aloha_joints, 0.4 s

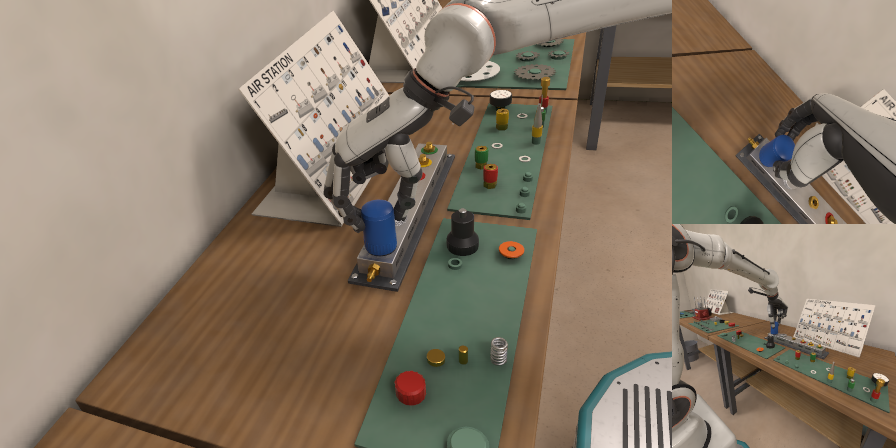R joints -10 6 95 -7 49 -23, 662 147 100, 0 0 -100, 96 29 0, 41, tips 14 35 176, 36 96 178, 9 99 178, -15 61 80, -32 59 72. Torso joints 249. Base. Camera 396 801 598, 38 -72 -58, -92 -37 -13
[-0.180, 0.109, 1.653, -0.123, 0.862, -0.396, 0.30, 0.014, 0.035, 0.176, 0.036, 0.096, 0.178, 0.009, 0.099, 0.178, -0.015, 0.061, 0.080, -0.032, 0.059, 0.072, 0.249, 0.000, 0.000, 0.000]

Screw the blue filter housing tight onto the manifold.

[-0.185, 0.107, 1.655, -0.151, 0.860, -0.349, 0.30, 0.013, 0.034, 0.176, 0.036, 0.098, 0.178, 0.009, 0.100, 0.178, -0.015, 0.061, 0.079, -0.031, 0.059, 0.072, 0.249, 0.000, 0.000, 0.000]
